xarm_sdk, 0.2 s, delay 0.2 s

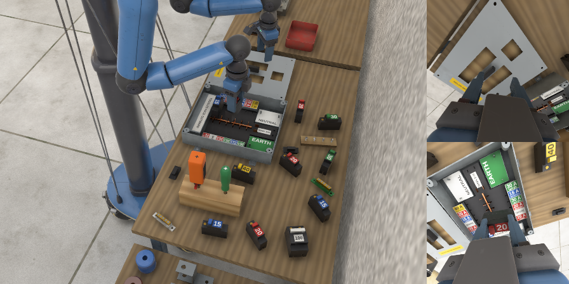R 298 -188 160, 1 -1 -100, -53 -85 1, 43. L 435 117 123, 0 0 -100, 29 -96 0, 60. Base. Camera 189 -1118 1102, 2 63 -78, 100 -4 0
right.set_servo_cartesian([298.5, -187.6, 160.5, 179.7, -0.8, -31.8])
right.set_gripper_position(390)
left.set_servo_cartesian([435.2, 117.0, 123.4, 180.0, 0.0, 16.8])
left.set_gripper_position(544)
base.move(0.0, 0.0, 0.0)

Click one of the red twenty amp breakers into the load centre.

right.set_servo_cartesian([274.2, -108.5, 153.2, 180.1, -0.2, -21.3])
right.set_gripper_position(301)
left.set_servo_cartesian([435.2, 117.2, 123.6, 180.0, 0.0, 16.8])
base.move(0.1, 0.1, 0.0)
